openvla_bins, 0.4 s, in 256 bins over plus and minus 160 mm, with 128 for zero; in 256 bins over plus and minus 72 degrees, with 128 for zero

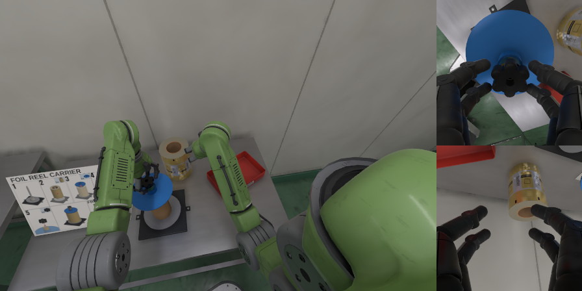R -72 25 765, -26 18 95, -89 35 -30, 55, tips 18 -35 146, 18 36 147, -18 36 147, -18 -36 147. L -271 137 719, 0 67 75, 34 -70 63, 48, tips 19 32 146, 18 -32 147, -18 -33 147, -18 32 147. Base. Camera 927, 0 -67 -75

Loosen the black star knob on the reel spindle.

128 128 128 128 128 128 112 128 128 128 128 128 128 128 128 128 128 128 128 128 128 127 129 156 159 55 128 118 127 128 141 126 128 141 126 128 115 126 128 128 128
